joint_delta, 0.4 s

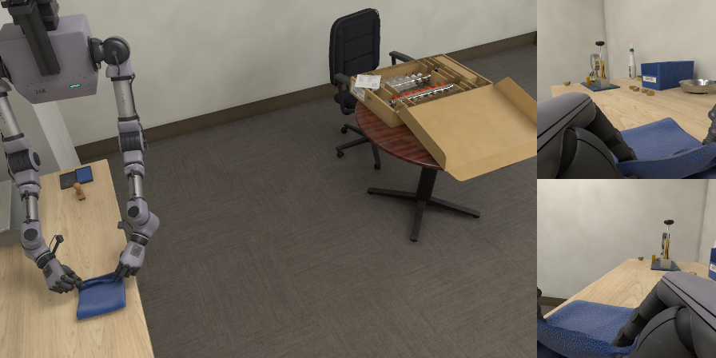R joints 18 -5 53 71 -30 -48, 580 -49 39, 24 63 -74, 94 4 33, 1, tips 15 30 125, 20 46 124, 5 45 63, -12 43 56, -28 40 50. L joints 17 -4 56 68 -32 -45, 579 72 42, 23 -62 -75, -94 6 -33, 1, tips 14 -30 125, 20 -46 124, 5 -45 63, -12 -43 56, -28 -40 51. Torso joints 718. Base. Camera 1688 396 1322, -74 17 -65, 25 97 -4

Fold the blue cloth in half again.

R503502491512499489499t501515496i499488495 L500500498503499497499t502486496i499511495
